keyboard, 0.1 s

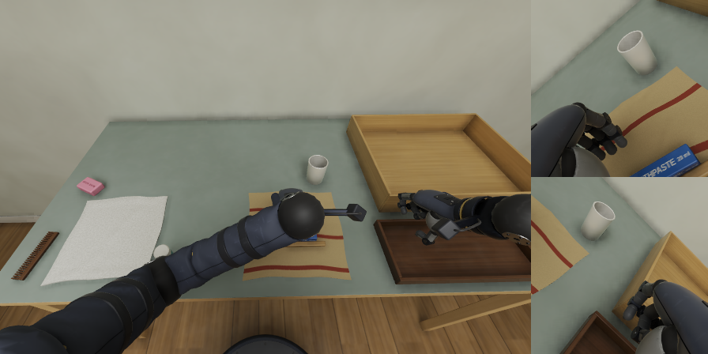R 342 480 271, 0 100 1, -19 -1 98, 28, tips 16 17 106, 16 77 108, 6 44 74, -10 40 66, -21 39 60. L 71 505 298, 1 100 0, 2 0 -100, 38, tips 15 -20 124, 21 -73 125, 4 -73 125, -13 -74 122, -28 -76 109. Base. Head 0 49. Camera 594, 0 75 66, 100 0 0

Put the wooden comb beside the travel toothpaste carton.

L> a9 r5 w1 q1 x1
